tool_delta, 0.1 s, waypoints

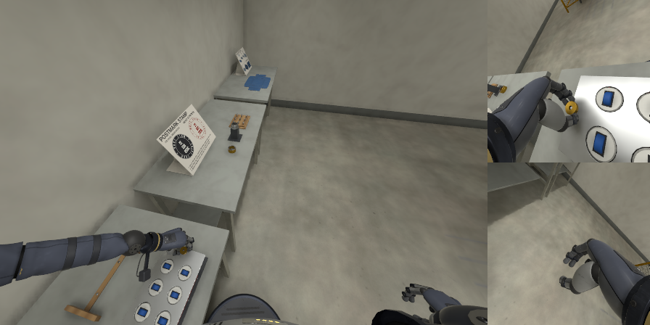R 495 636 28, 0 100 0, 16 0 99, 27, tips 15 26 124, 23 67 125, 7 68 125, -10 40 66, -21 39 59. L -249 732 212, 0 100 0, -89 0 -46, 24, tips 16 -26 124, 24 -65 125, 6 -65 125, -10 -42 57, -22 -42 52. Base. Camera 799, 0 71 70, 100 0 0

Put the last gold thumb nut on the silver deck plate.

R500500500500501501499t500500500i500499500m500499500r500500500l500500500 L498507474500500500508t500505500i500495500m500495500r500500500l500500500 B500500500
